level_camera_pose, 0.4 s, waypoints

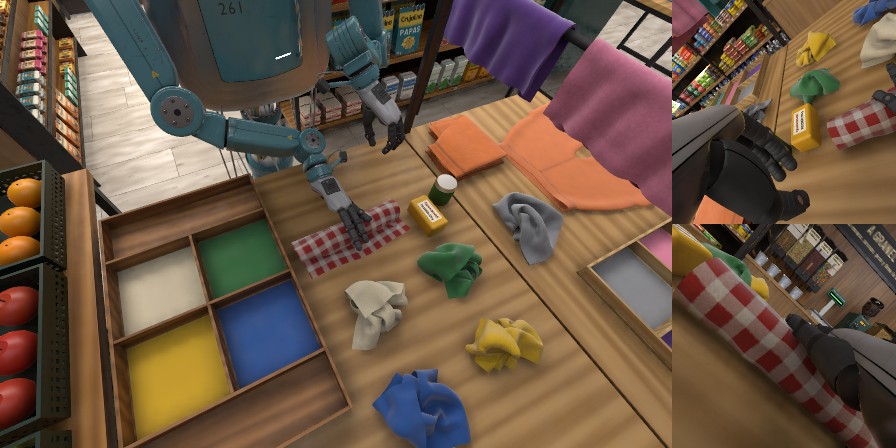R 48 640 385, 21 88 -43, 36 -48 -80, 30, tips 56 103 74, 27 143 97, 5 154 102. L 123 496 537, 7 100 -5, -79 9 60, 22, tips 15 -28 124, 21 -65 125, 4 -65 126. Base. Camera 1379, 3 85 53, 100 -4 0
R512660346521588457536452420030t500500500i500500500m500500500 L531624384507600495421509560022t500500500i500500500m500500500 B500500500

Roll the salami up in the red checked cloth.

R513661342520588458537453420032t497498504 Lm500500501
